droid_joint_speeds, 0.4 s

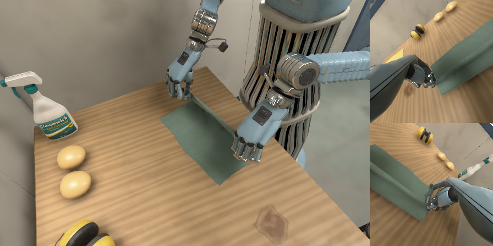R joints 18 26 -48 107 6 -75 47, 411 -39 79, -28 -6 -96, 94 17 -29, 0, tips 15 80 126, 27 88 127, 6 93 127, -11 90 122, -28 93 107. L joints -14 20 -5 119 8 -71 21, 355 261 78, -28 -5 -96, -94 -18 28, 0, tips 13 -81 126, 21 -93 127, 6 -93 127, -11 -90 122, -28 -93 106. Torso joints 503. Camera 642 567 644, -22 -63 -75, -90 42 -9

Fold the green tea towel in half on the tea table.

[0.46, -0.26, 0.12, -0.92, 0.50, 0.11, -0.31, 1.00, 0.000, 0.000, 0.000, 0.000, 0.000, 0.000, 0.000, 0.000, 0.000, 0.000, 0.000, 0.000, 0.000, 0.000, 0.000, 0.67, 0.03, 0.02, -0.79, 0.24, -0.23, -0.09, 1.00, 0.000, 0.000, 0.000, 0.000, 0.000, 0.000, 0.000, 0.000, 0.000, 0.000, 0.000, 0.000, 0.000, 0.000, 0.000, 0.000]
